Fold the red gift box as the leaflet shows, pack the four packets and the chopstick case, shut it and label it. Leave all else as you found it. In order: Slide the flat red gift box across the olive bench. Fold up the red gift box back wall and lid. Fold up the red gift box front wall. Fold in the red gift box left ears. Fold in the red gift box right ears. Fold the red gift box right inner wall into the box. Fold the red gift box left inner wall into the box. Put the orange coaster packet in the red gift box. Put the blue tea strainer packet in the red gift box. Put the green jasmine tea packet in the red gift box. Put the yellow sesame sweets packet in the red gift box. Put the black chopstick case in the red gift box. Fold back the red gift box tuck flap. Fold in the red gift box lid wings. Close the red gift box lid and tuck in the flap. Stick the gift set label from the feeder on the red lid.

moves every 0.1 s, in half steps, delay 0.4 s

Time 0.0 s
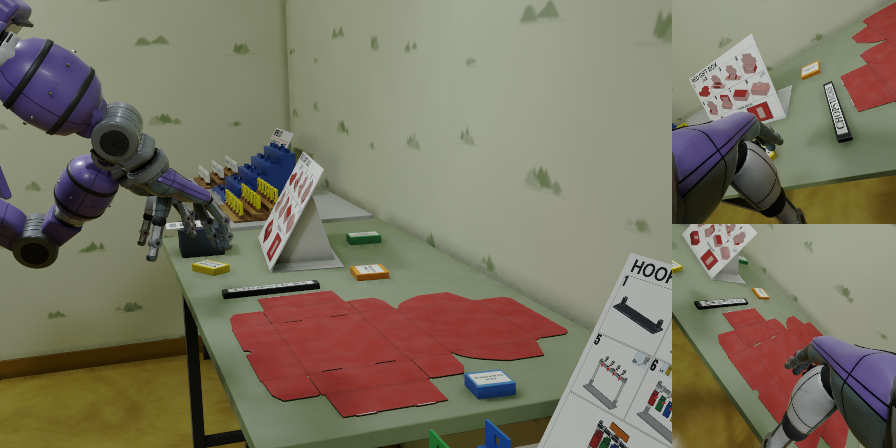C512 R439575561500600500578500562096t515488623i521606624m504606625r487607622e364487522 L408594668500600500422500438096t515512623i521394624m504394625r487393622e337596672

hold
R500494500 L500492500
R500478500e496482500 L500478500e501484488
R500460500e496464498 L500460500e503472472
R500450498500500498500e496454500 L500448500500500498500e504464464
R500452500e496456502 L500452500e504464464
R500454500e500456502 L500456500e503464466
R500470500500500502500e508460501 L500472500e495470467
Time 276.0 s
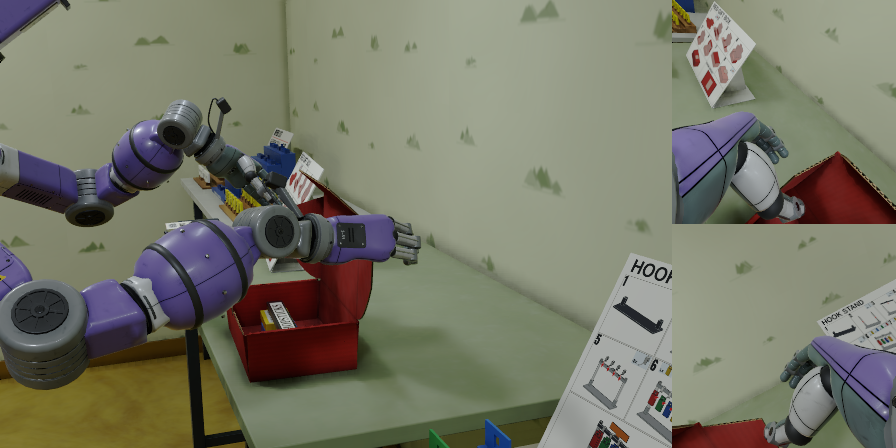C512 R516570534529545584596483476054t514512624i521582625m503581625r487582621e420574457 L471567618566565462475471407054t515488625i521419626m504419625r487418622e376568642

R486510525501498498500 L528524497501498496500
R484516531501498496500 L534532498
R486516531 L532530500
R488516532 L518518502
R488516530 L506506500
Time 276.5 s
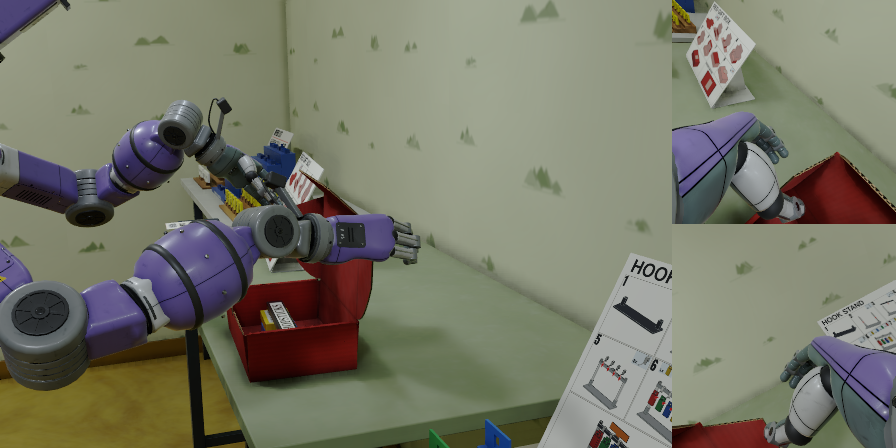C512 R516570535529545584596483476054t514512624i521582625m503581625r487582621e420574458 L472568618566565463475472407054t515488625i521419626m504419625r487418622e376569642

R494512519
hold
R500500500
hold
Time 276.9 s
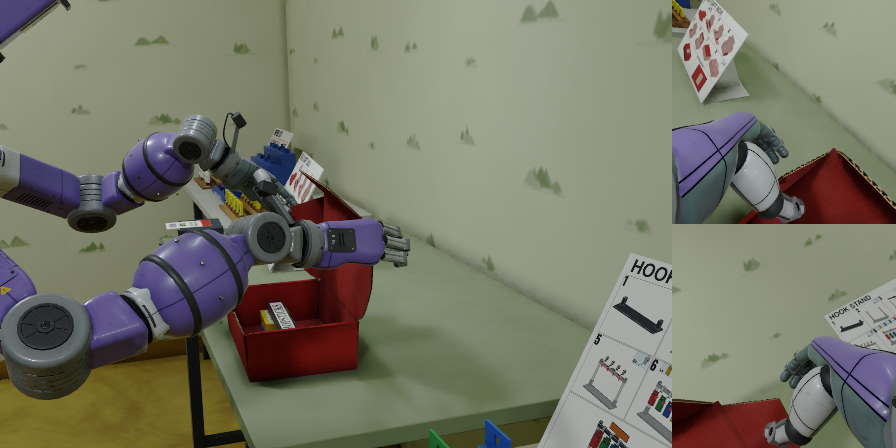C512 R512574542529544585595481477054t514512624i521582625m503581625r487582621e418580463 L479573618567564463475472407054t515488625i521419626m504419625r487418622e378571639

Rt501504500i500497500m501498500r500497500 Lt500497500i500503500m500503500r500503500
Rt501506500i500495500m501495500r500495500 Lt500494500i500505500m500505500r500505500
Rr500495500 Li500505500m500505500r500505500
Rt500504500i501495500m500496500r500495500 Lt500495500i500505500m500505500r500505500
Rt500503500i501496500m500496500r500495500 Lt500495500i500506500m500505500r500505500
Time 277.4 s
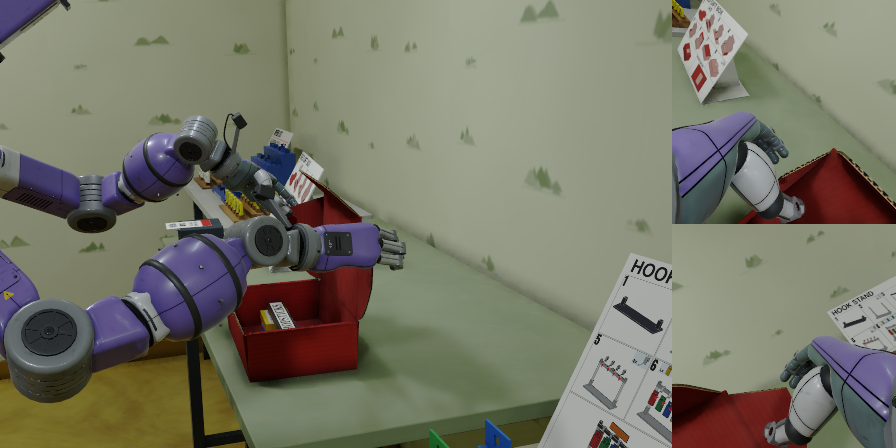C512 R512575544529544585595481477053t515513624i521582625m504581625r487582621e418581463 L479573618567564463475472407054t515488625i521419626m504419625r487418622e378571639

Rt500503500i500496500m500496500r500495500 Li500506500m500505500r500505500
Rt500503500i500496500m500496500r500495500 Lt500495500i500506500m500505500r500505500
Rt500503500i500496500m500496500r500495500 Lt500495500i500506500m500505500r500505500
Rt500503500i500496500m500496500r500495500 Lt500495500i500506500m500505500r500505500
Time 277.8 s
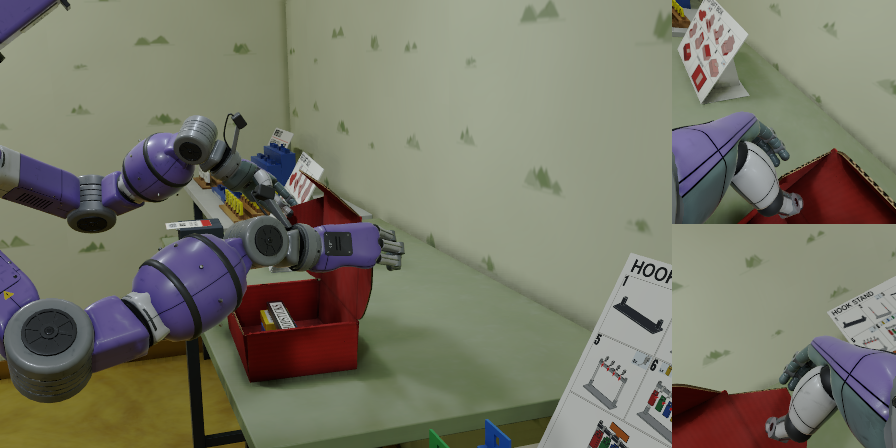C512 R512575544529544585595481477042t515519624i521576625m504575625r487576622e418581463 L479573618567564463475472407042t515482625i521425626m504425625r487424622e378571639

Rt500503500i500496500m500496500r500495500 Lt500494500i500506500m500505500r500505500
Rt499503500i500496500m500496500r500495500 Lt500494500i500506500m500505500r500505500
Rt499503500i500496500m500496500r500495500 Lt500494500i500506500m500505500r500505500
Rt500504500i500496500m500496500r500495500 Lt499494500i500506500m500505500r500505500
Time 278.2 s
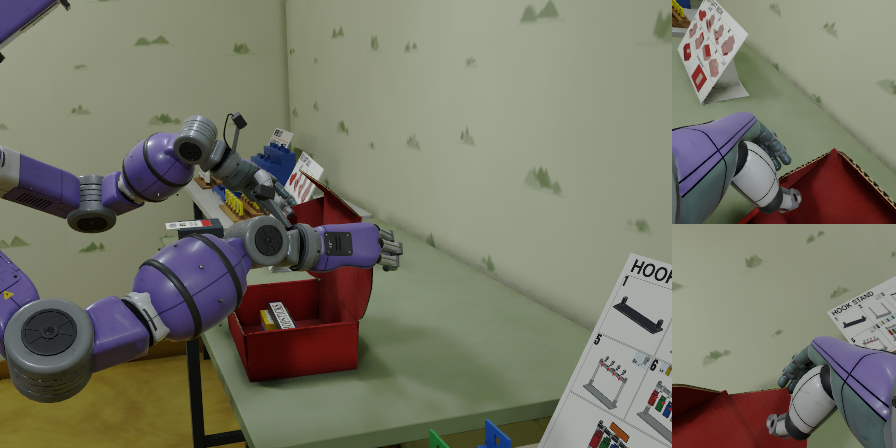C512 R512575544529544585595481477033t515522624i521570625m504570625r487569622e418580463 L479573618567564463475472407029t515476625i521433626m504431625r487431622e378571639

Rt500504500i500496500m500496500r500495500 Lt499494500i500506500m500505500r500505500
Rt500504500i500496500m500496500r500495500 Lt500494500i500506500m500505500r500505500
Rt500504500i500496500m500496500r500495500 Lt500494500i500507500m500505500r500505500
Rt500504500i500496500m500496500r500495500 Lt500494499m500505500r500505500
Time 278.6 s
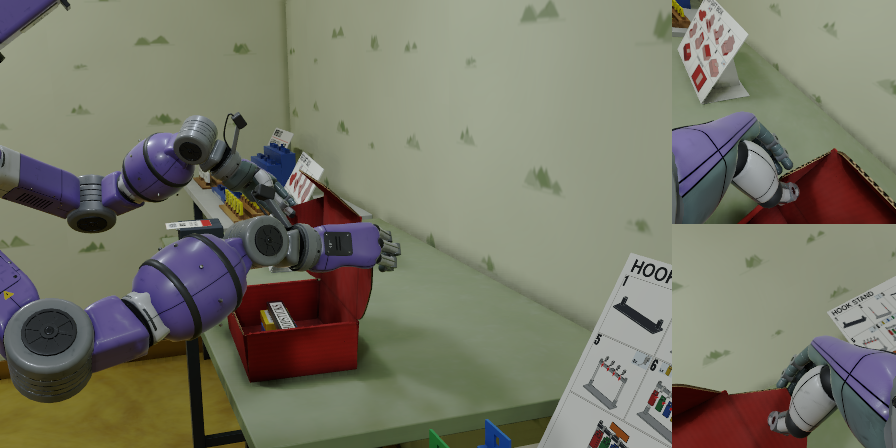C512 R512575544529544585595481477025t515525624i521566625m504565625r487563622e418580463 L479573618567564463475472407015t516469625i521440626m504438625r488437622e378571639

Rt500504500i500496500m500496500r500495500 Lt500498499i500502499m500505500r500505500
Rt500504500i500496500m500496500r500495500 Lt500496499i499504499m500501500r500506500
Rt500504500i500496500m500496500r500499500 Lt501489497i499509497m500501499r500507500
Rt500504500i500495500m500496500r500501500 Lt502482494i499512496m500502498
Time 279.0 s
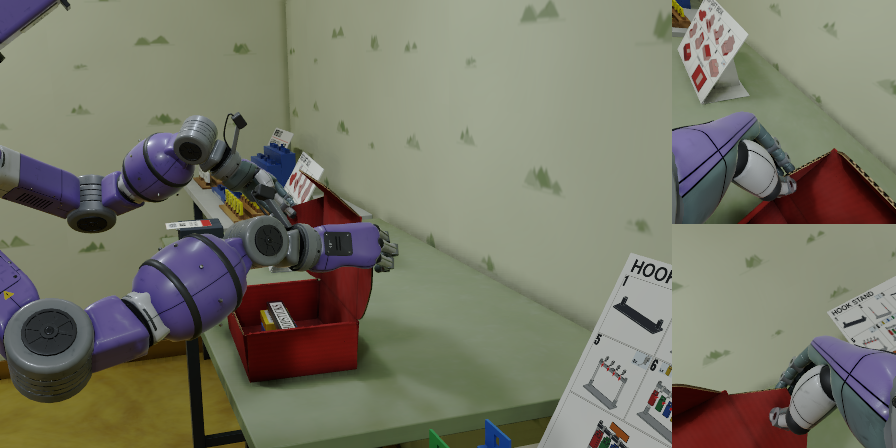C512 R512575544529544585595481477015t515530624i521561625m504560625r487557622e418580463 L478573618567564463475472407003t515463625i521446627m504444625r487443622e378571639

Rt500504500i500495500m500496500 Lt502479492i499514494m500504497r501504499
Rt500505500i500495500m500496500 Lr501505498
Rt500505498i500497498m500500499r500498499 Li498513495
Rt501512496i499494497m500499499 Lm500502499
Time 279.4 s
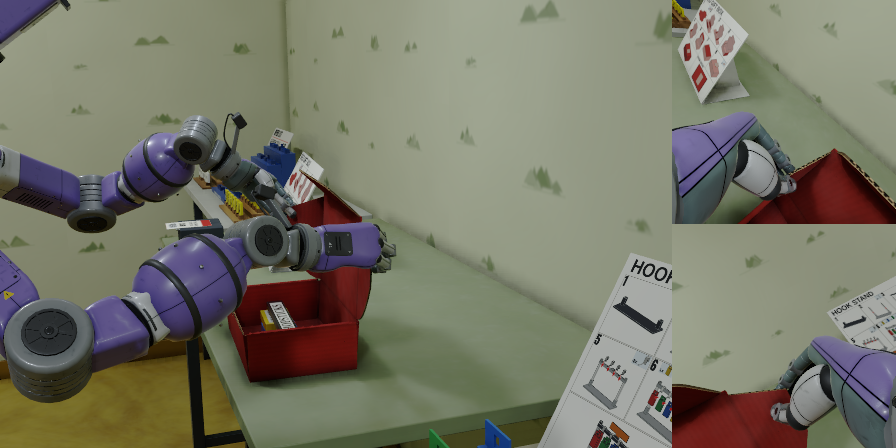C512 R512575544529544585595481477006t515535624i521556625m504555625r487553622e418580463 L478573618567564463476472407001t515462625i521447627m504445625r487450622e378571639

Rt502515494i499493496m500498498r500498499
hold
R498500499499502502500i499492497m500496498r501498499
R487500500496510507500t501514495i499491497m500495498r501497499 L500502500499500497500
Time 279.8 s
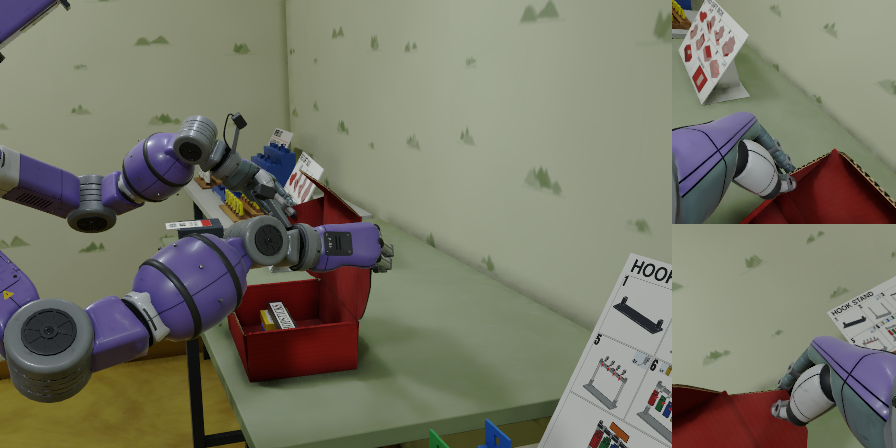C512 R512575544529544585595481477002t515536624i521553625m504554625r487554622e418580463 L478573618567565464476473407000t515462625i521447626m504447624r487450623e379570639

R477498501491518514500t502515495
R470498503490522518500 L502502501r501506497
R467498504490522518500 L503502499499502497500
R467498511493522521500 L501504498
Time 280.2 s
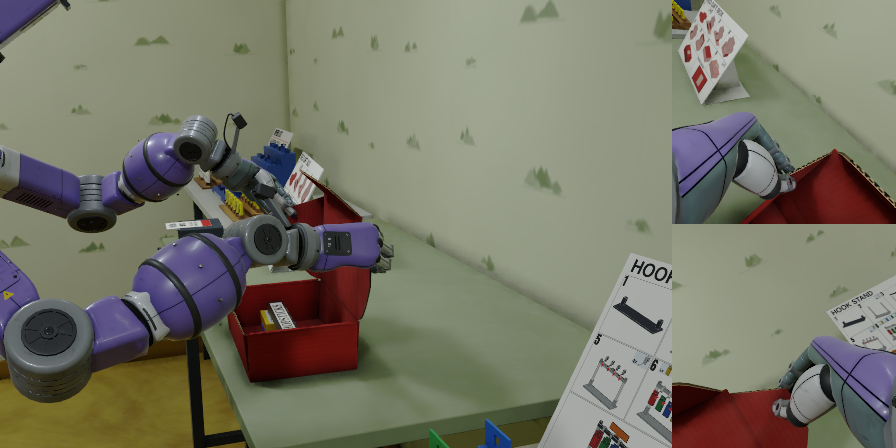C512 R511575544530545584595482476000t515538624i521553625m504553625r487554621e418581463 L479573618567564464476473407000t515462625i521447626m504446624r487450623e379570639

R467500517499524523500 L498506499499500497500
R469502519501524523500 L498506499497500497500
R471502520501524523500i500493497r501494497 L497506497497502497500
R471502524505524523500 L497506495499502496500t501480493m501501500
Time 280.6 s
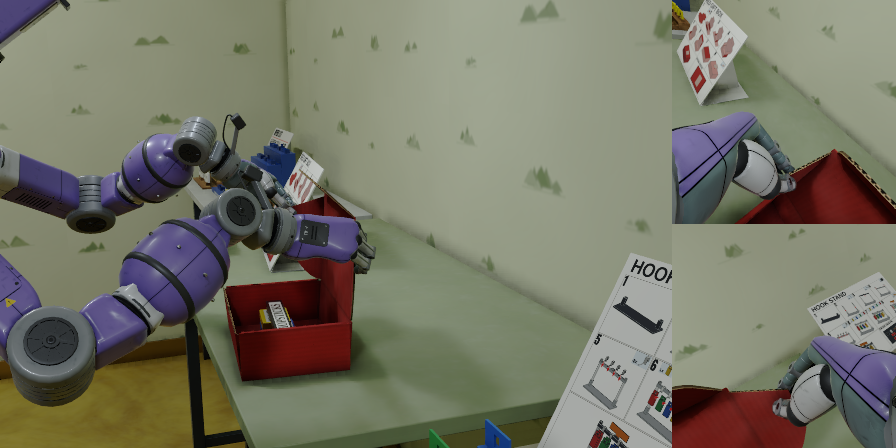C512 R505574543536555575592492462000t515539624i520552625m504554625r487555622e418583467 L479573618568564464475474407000t515462625i520447626m504447624r487450622e378571639

R470504528512524521500 L496508494500502494500
R470506528515526519500e502508547 L494510494500502494500
R471508526515524518500i499494498r500497499 L492510491498500493500
R473510525518522510500 L490514484492494491500
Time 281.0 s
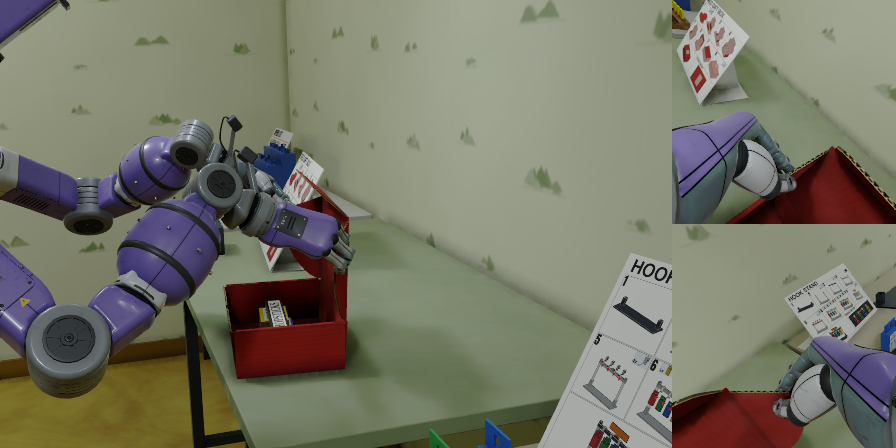C512 R498574546541560569582508444000t515539624i521551624m504554625r488555622e420585477 L478573619570562464475475407000t516462625i520446627m504446624r487451622e376572639

R473514525520522502500 L486516477485488489500t499480493
R474516523521522498500 L484518470481486488500
R472520521521520498500 L485520468481486488500
R469528513516512495500 L479528472487490488500
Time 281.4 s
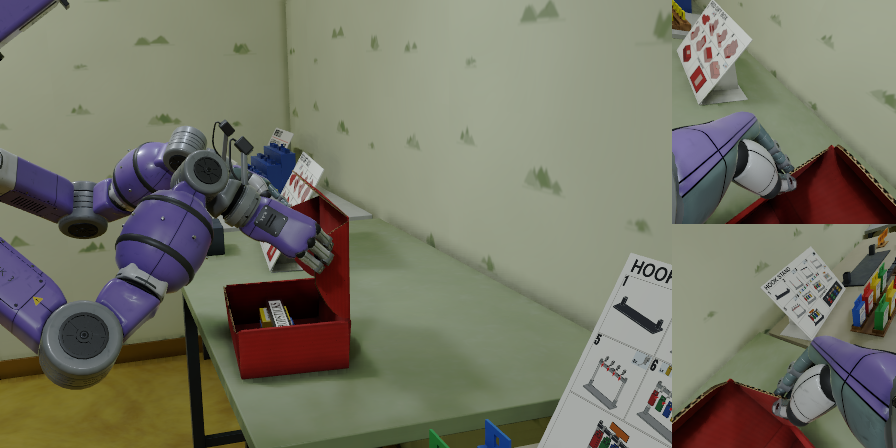C512 R492575550547557568570524432000t515538624i521551625m504553625r487553621e419588485 L476574618575557466476476406001t516462625i520446627m505446625r487451622e373575639

R467538504511504491500i500495498 L473536479494498486500e460530500
R466542500509500490500 L471542480498502487500t502477491r501501500e449528507
R466546500507500490500 L470546482498504487500
R469548498507498485500t503517494i499496498m500492496e448528460 L471550486501504484500
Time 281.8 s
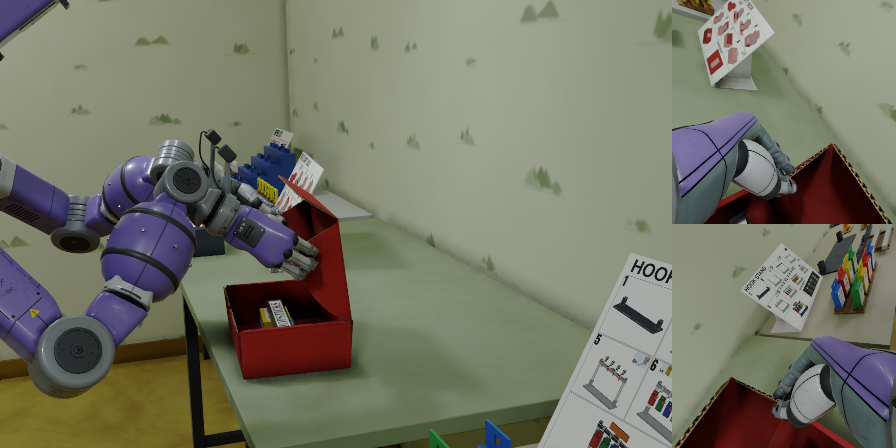C512 R487577553558546567560531426002t514536624i520551625m504555625r487554622e412595489 L472577613584546470484469406005t514465626i521445627m505444625r487453621e370582636

R471554499508494482500e444524451 L472558489502506480500t506478492i499516494m500505498
R473556498509492480500 L472558489503508478500
R475556500508494482500 L474556490504508480500
R485536501505494491500t506517494i500494498m501489495 L484534491e460520487
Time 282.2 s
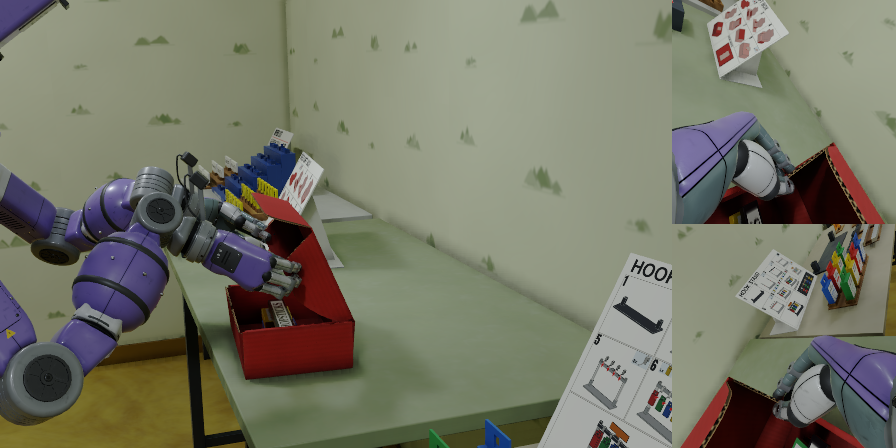C512 R480585551564536568562527426002t513537624i521551624m504556626r487554621e402601483 L465584611589536471481472406004t511463625i521445627m505443626r488454621e359588637

R492518504503496499500 L496516494501504498500t507479493e483510493
L502506494
R499506504501496503500
hold
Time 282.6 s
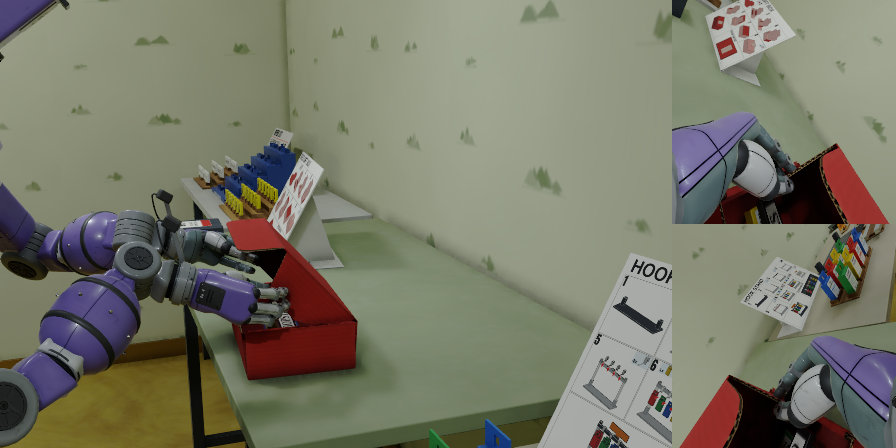C512 R475593550567525570567521429004t512536624i521553625m504558626r488551620e391605475 L460593610592525470476478406004t512463625i522445627m504443626r488454621e346594635

Lt508479493
Rt505513496i499495498m500491496
Rt502504499i500498500m500497499
Rt500499500i500501500m500501500r500501500
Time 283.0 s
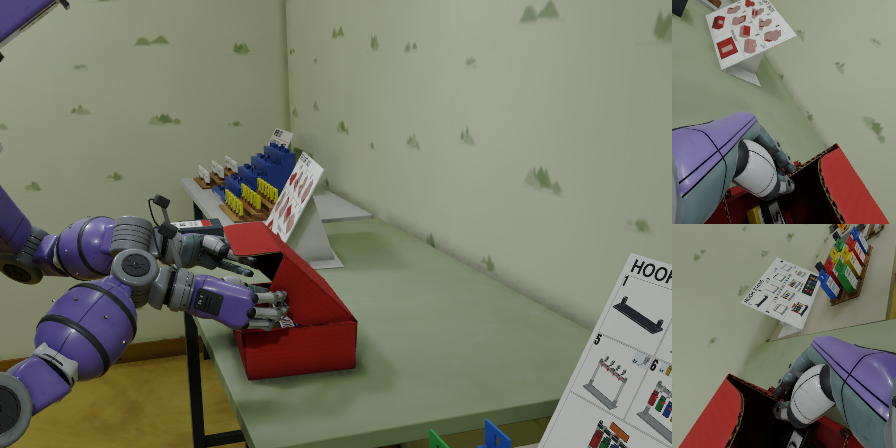C512 R475594550567524570567521429004t513536624i521553625m504558626r488551620e391605475 L460594610592524470475478406004t512463625i522445627m504443626r488454621e346594634

Rt500499500i500501500m500502500r500502500
Rt500499500i500502500m500503500r500503500
Rt500498500i500502500m500503500r500503500
Rt500495500i500507500m500506500r500508500 L501502496
Rt501489499i500515499m500510499r500509500 Lt508479493i497517494m500506498
Rt501485500i500521499m500513499r500514501
Rt501488500i499521498m500511499r500516501
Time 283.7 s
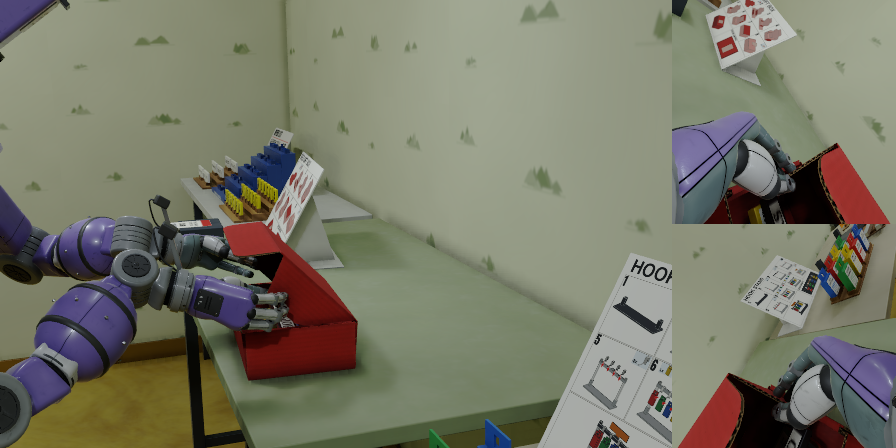C512 R475594551566524571568522430009t514534624i521556626m504560626r488553620e391605475 L460594610592524470475478406004t514463625i522445627m504443626r488454621e346594634

Ri499509500m500507500r500515501
Ri500500501m500503500r500511501
R497500501i500496501r500504500
R477494499i500497501 L500502500498502499500
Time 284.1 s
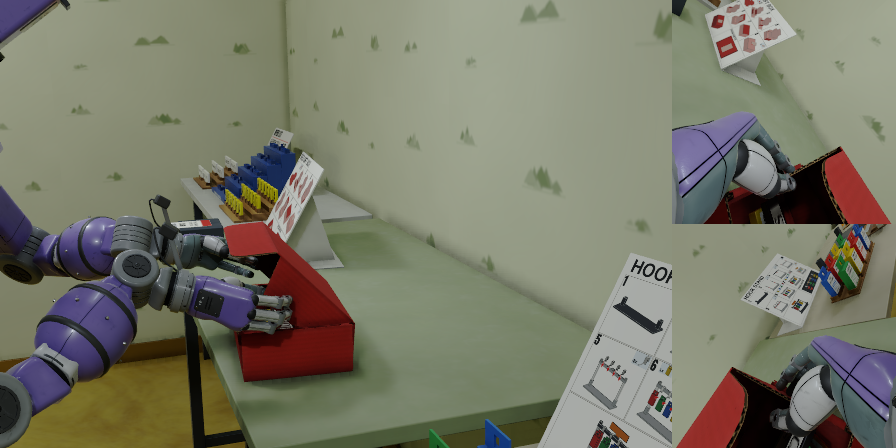C512 R475594551565524572568522430036t514521624i521574625m504572625r488565621e391605475 L460594610592524470475478406003t515462625i520446626m504443626r488454621e346594634

R455486496500502500500i500498500r500499500e481506494
R442482492e476506490
R445480487496500501500m500498499e478502484
R479482481486490504500m500498499e508488469 Lt505481492i500513495m500505497
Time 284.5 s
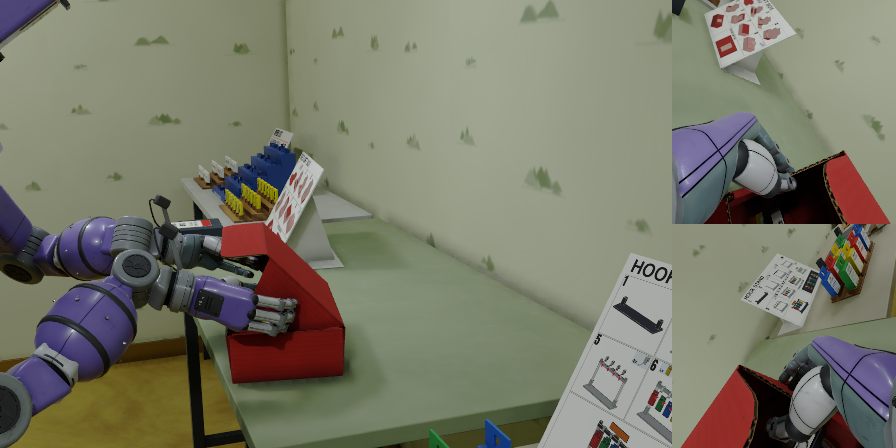C512 R474594551566524572568522430045t515517624i521577625m504577626r488578621e390605475 L460594610592524470475478406001t515462625i520447626m504444626r488454621e346594634

R517486472477482505500m500499500e541468452
R539492462473476506500
R541492452470476507500
R530492447473476506500
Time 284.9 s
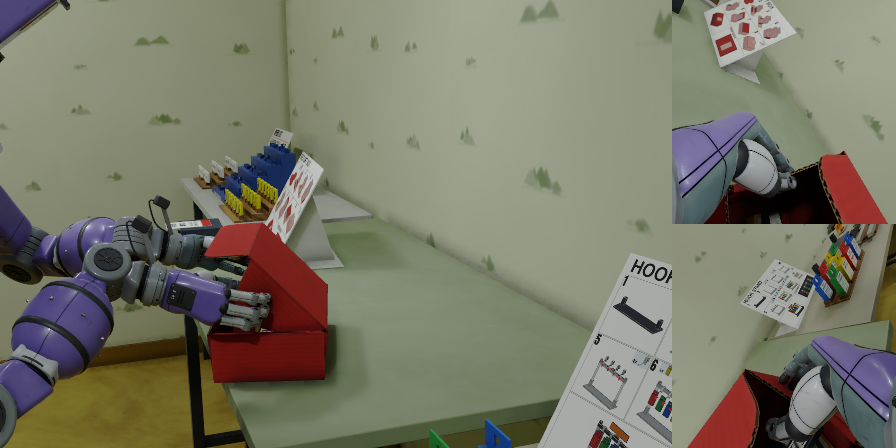C512 R463590549565527571568521430044t515517624i521576625m504576625r488577622e387605471 L460594610592524469474478406000t516461625i520448626m504444626r488454621e346594634

R525490443471476505500t500505500 Li500508497m500501500
R518484451470476507500t497511499e532426426
R509474465470474507500t498508499
R502464486472476508500t500502500 Lt503478492
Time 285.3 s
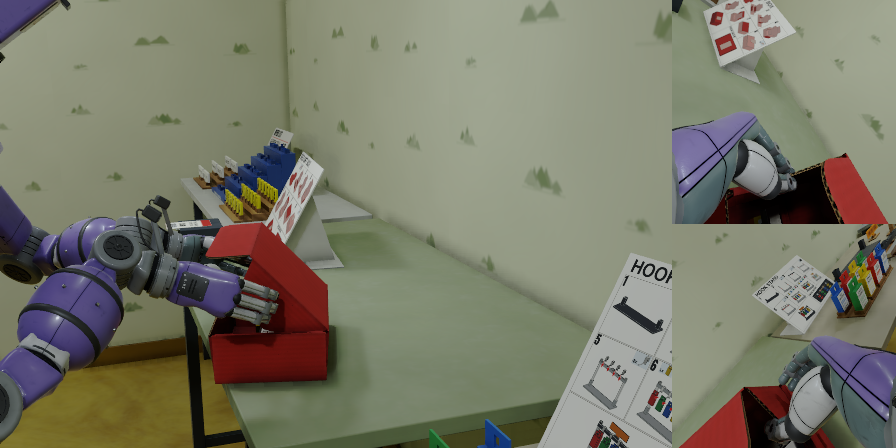C512 R470589541551544574579511439051t516510625i521576625m504576625r488577622e396594457 L460594609592524468474477406000t516464625i520451625m504447624r488454621e346595634

R497458501472476508500t500499500
R493452515470476507500
R491446520471476505500
R500446527471476505500
